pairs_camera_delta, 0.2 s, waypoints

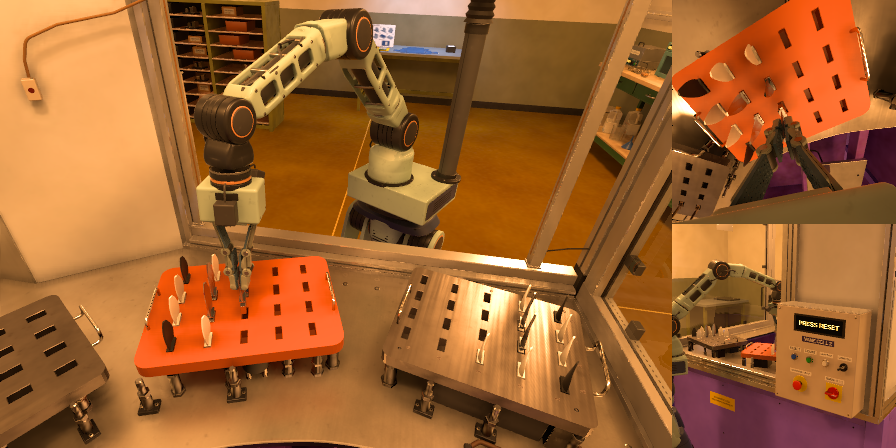R -173 96 674, -4 90 44, 100 5 0, 5. Base. Camera 637, 3 -84 -54

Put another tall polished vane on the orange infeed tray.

position x=+1 y=+0 z=+1 rotation rx=+0.3 ry=+0.1 rz=-0.2 grip=-5 | base forward=+0 left=+0 turn_left=+0.0
